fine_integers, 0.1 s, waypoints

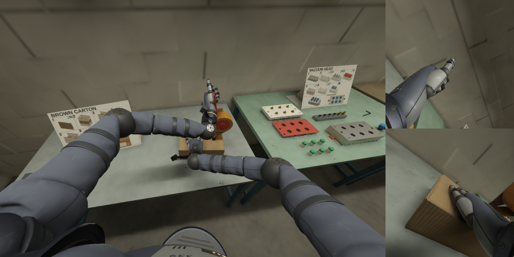R 580 83 835, 34 5 -94, 93 12 35, 31, tips 57 104 74, 27 144 97, 4 154 101, -18 145 97, -40 123 85. L 686 -40 1195, 68 -66 32, -70 -72 -1, 0, tips 67 -94 80, 22 -51 79, 5 -44 72, -11 -41 70, -29 -45 73. Base. Head 9 47. Camera 126 12 1512, 67 11 -73, 16 -99 0
57970,8285,83491,19027,21653,3889,3050,5676,10372,7404,2660,14402,9665,422,15444,10089,-1777,14518,9704,-3980,12292,8456,68644,-3952,119515,14309,-5951,19975,0,6721,-9381,7966,2224,-5144,7856,502,-4370,7241,-1149,-4100,7012,-2884,-4538,7299,0,0,0,1581,8205

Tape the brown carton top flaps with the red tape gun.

58312,8048,84460,19306,21965,3390,2022,5637,10412,7414,2695,13787,10238,461,14065,11445,-1738,13959,10304,-3989,12294,8452,68883,-3294,119190,14297,-5991,19867,0,6399,-9522,7972,2220,-5080,7595,463,-4572,6937,-1155,-4137,6646,-2895,-4578,7197,4,0,2,1487,8191
